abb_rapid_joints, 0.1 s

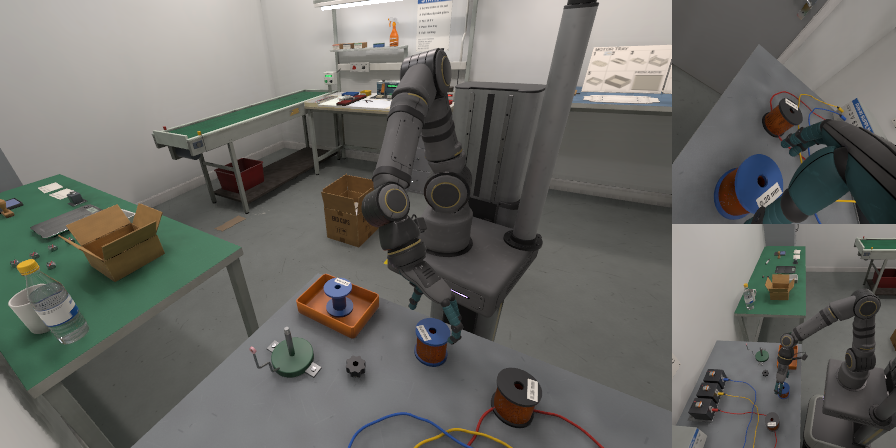R joints 67 13 80 126 33 43 -92, 372 153 87, 0 0 -100, 17 98 0, 80, tips 12 -7 104, 20 86 105, 5 86 105. Torso joints 511. Base. Camera 758 351 539, -58 -64 -51, -70 71 -8
MoveAbsJ [67.3,12.6,79.9,125.8,33.2,42.8,-92.0], vmax, fine, tool0;
g_MoveTo 79.9;
Set_thumb [12.4,-6.9,104.2];
Set_index [20.3,85.7,105.2];
Set_middle [5.0,85.6,104.7];
Set_torso [511.4];
Set_base [0.0,0.0,0.0];

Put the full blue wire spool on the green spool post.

MoveAbsJ [65.5,13.8,78.2,126.1,32.2,41.7,-91.8], vmax, fine, tool0;
g_MoveTo 79.8;
Set_thumb [12.5,-6.8,104.2];
Set_index [20.2,85.6,105.2];
Set_middle [4.9,85.7,104.7];
Set_base [-0.1,0.0,0.0];
